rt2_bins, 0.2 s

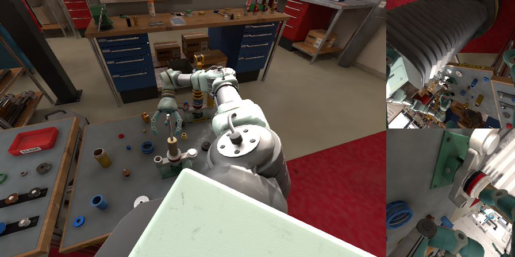R 377 -436 851, -33 70 -64, -30 56 77, 71, tips 0 29 102, 44 25 147, -44 25 147. L 334 378 1105, -37 -56 -74, 40 62 -68, 142, tips 0 82 147, 71 -41 147, -71 -41 147. Base. Head -63 47. Camera 61 -71 1372, 31 -61 -73, -89 -46 0

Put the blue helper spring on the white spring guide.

0 144 126 124 126 129 101 127 128 128 128 128 128 128 128 128 128 128 128 128 128 128 128 0 128 128 128 128 128 128 128 128 128 128 128 128 128 128
